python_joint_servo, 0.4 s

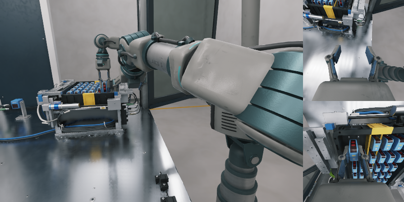R joints -36 143 45 64 -53 95 104, 580 -366 242, 1 0 -100, 100 1 1, 21. L joints 127 39 -92 107 132 -45 -18, 459 -34 294, 10 -81 -57, -99 -12 0, 70. Torso joints 247. Base. Camera 465 558 413, -14 -95 -28, -99 15 -1
right.servo_j([-0.625, 2.499, 0.790, 1.123, -0.929, 1.651, 1.813])
right.gripper.move(0.021)
left.servo_j([2.219, 0.685, -1.611, 1.873, 2.301, -0.790, -0.323])
left.gripper.move(0.070)
torso.move(0.247)
base.move(0.000, 0.000, 0.000)

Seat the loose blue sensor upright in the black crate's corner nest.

right.servo_j([-0.643, 2.462, 0.789, 1.188, -0.956, 1.589, 1.846])
right.gripper.move(0.000)
left.servo_j([2.221, 0.685, -1.610, 1.873, 2.302, -0.791, -0.322])
